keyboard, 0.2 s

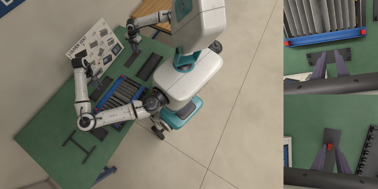R -121 886 792, 1 100 0, 85 -1 -53, 28. L -359 776 398, 0 100 0, -55 0 -84, 24. Base. Camera 929, -7 92 38, 100 7 0

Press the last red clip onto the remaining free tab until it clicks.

R> f1
